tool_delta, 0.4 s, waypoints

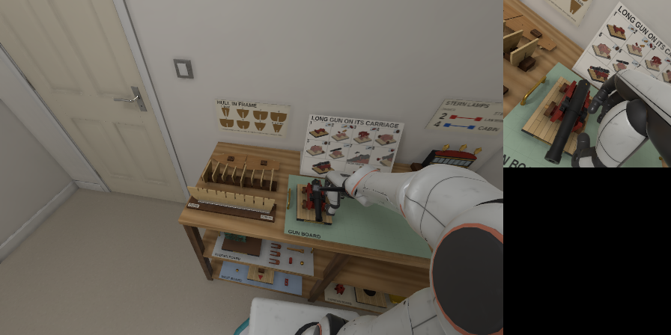R 287 636 468, -1 100 1, 18 -1 98, 24, tips 23 34 155, 24 98 157, 9 62 105, -14 57 93, -31 55 84. Base. Camera 1538, 0 69 72, 100 0 0

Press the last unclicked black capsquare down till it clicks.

R500500501500500500499t500500500i500500500m500500500r500500500l500500499 B500500500
